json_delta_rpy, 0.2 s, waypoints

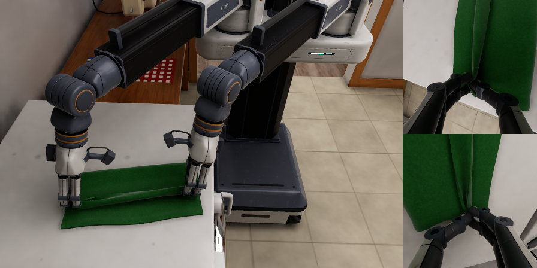R 718 -545 888, 27 -16 -95, 95 19 24, 0, tips 0 -5 146, 12 6 148, -12 5 147. L 681 -294 889, 31 -22 -92, -94 -19 -27, 0, tips 0 9 146, 12 -5 148, -12 -5 147. Camera 1105 -269 1479, -71 0 -70, -2 100 2

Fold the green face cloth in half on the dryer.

{"right": {"position": {"x": 0.1, "y": -0.4, "z": 4.8}, "rotation": {"roll": -0.1, "pitch": 0.0, "yaw": 0.0}, "thumb": {"thumb_x": 0.0, "thumb_y": 9.5, "thumb_z": -8.5}, "index": {"index_x": 0.0, "index_y": -7.5, "index_z": -7.0}, "middle": {"middle_x": 0.0, "middle_y": -5.5, "middle_z": -6.0}}, "left": {"position": {"x": 0.1, "y": 0.1, "z": 4.9}, "thumb": {"thumb_x": 0.0, "thumb_y": -11.5, "thumb_z": -8.5}, "index": {"index_x": 0.0, "index_y": 6.5, "index_z": -6.5}, "middle": {"middle_x": 0.0, "middle_y": 5.5, "middle_z": -5.5}}}
